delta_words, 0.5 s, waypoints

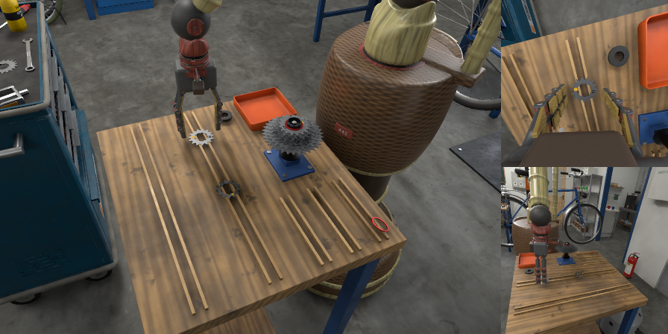R -113 620 760, 0 100 0, 97 0 23, 76. Base. Camera 668, 2 71 70, 100 -3 0

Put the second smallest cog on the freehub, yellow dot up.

R right 1 down 3 near 2 B500500500
